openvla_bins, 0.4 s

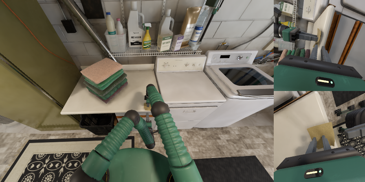R 119 144 960, 1 65 76, -15 76 -64, 24. L 102 236 891, 1 -62 79, 2 79 62, 16. Base. Head 4 49. Camera 838, -2 -65 -76

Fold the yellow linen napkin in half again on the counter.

124 131 126 128 128 128 56 127 121 135 128 129 129 87 128 128 128 128 128
